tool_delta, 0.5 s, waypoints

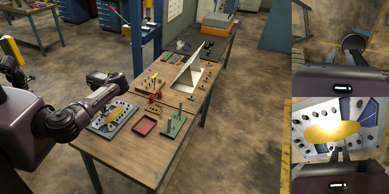R -297 901 959, 3 100 7, -61 7 -79, 12. L -696 761 866, 0 100 0, 90 0 -43, 31. Base. Camera 1826, -1 63 77, 100 2 0

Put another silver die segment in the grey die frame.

R502502499499500500488 L500500500 B500500500
